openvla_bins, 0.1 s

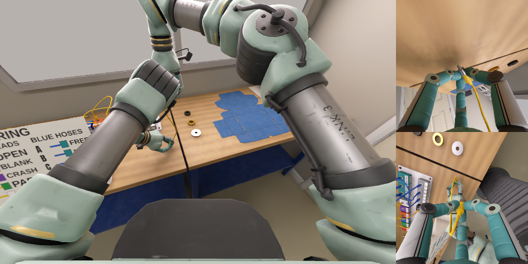R -102 -134 484, -2 69 72, 16 71 -68, 7, tips 0 -13 144, 9 6 142, -9 5 142. L -147 62 693, 50 24 83, -64 -55 54, 6, tips 0 16 146, 5 -7 143, -6 -7 143. Base. Head 0 46. Camera 577, 0 -69 -72

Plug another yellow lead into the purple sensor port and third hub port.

128 128 128 128 128 128 32 128 128 128 128 128 128 128 128 128 128 128 128 128 128 128 14 128 129 129 128 127 129 128 128 128 128 128 128 128 128
